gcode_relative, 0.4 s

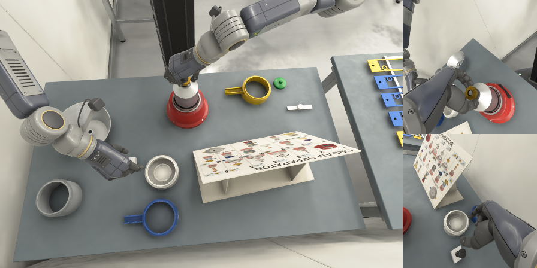R 463 -301 172, -13 24 -96, 90 44 -1, 34, tips 15 13 125, 15 81 126, 6 43 74, -10 40 66, -22 39 60. L 280 -76 214, 0 1 -100, 34 94 1, 36, tips 16 -21 124, 23 -71 125, 7 -73 125, -11 -43 56, -22 -41 51. Base. Camera 655 -171 791, -30 13 -94, 34 94 2

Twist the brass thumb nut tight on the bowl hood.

T1 G91 G1 X0.0 Y0.0 Z0.0 A0.0 B0.0 C0.0 S34.0
T2 G91 G1 X0.4 Y-0.5 Z0.1 A-0.3 B0.0 C41.2 S36.8
T2 M100 (thumb) -1.2 0.3 0.0
T2 M100 (index) -0.5 -1.6 0.2
T2 M100 (ring) 0.4 2.2 7.8
T2 M100 (little) 0.1 1.4 4.2
